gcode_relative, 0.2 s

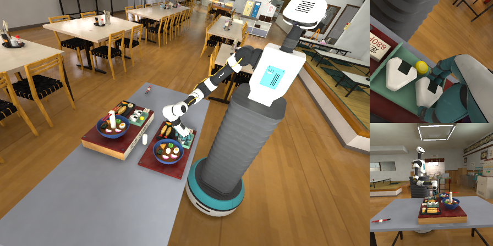R 325 -320 807, 4 -1 -100, -24 97 -2, 43, tips 15 18 124, 24 76 125, 6 76 125, -10 43 56, -22 42 51. Base. Camera 1056 -29 1602, -71 -29 -64, -50 85 17

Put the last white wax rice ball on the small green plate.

G91 G1 X0.0 Y0.0 Z-2.5 A0.0 B0.0 C0.0 S27.9
